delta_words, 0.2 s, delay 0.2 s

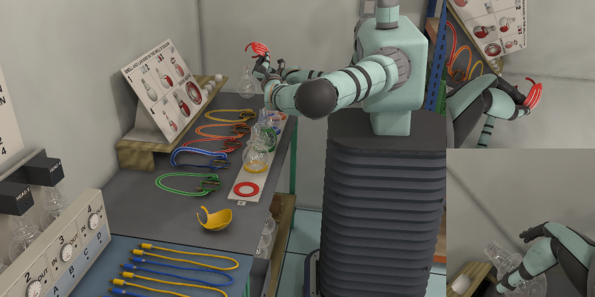R 129 672 2046, -99 14 9, 10 5 99, 81, tips 13 -9 104, 20 87 105, 5 87 105. L 116 391 1363, 28 -62 73, 60 -48 -64, 0, tips 11 -35 104, 18 -43 105, 5 -45 104. Base. Camera 1596, -2 47 88, 100 5 0

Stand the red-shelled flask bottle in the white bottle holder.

R left 36 down 1 away 5i500500500m500500500 L right 0t505482492i499513494m500508495 B500500500
